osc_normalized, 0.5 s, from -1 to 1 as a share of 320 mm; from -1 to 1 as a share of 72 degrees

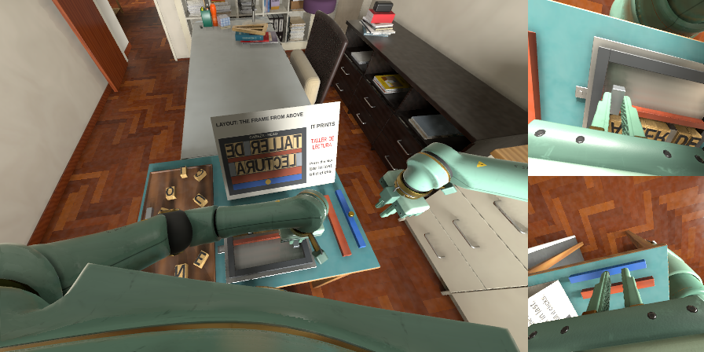R 399 -301 131, 0 0 -100, -96 -29 0, 18. L 303 -61 56, 0 0 -100, -29 96 0, 17. Base. Camera 114 9 654, 56 8 -83, 13 -99 0

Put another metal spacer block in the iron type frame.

[0.000, 0.000, 0.000, 0.000, 0.000, 0.000, 0.67, -0.004, 0.003, -0.064, 0.000, 0.000, 0.000, 1.00, 0.000, 0.000, 0.000]
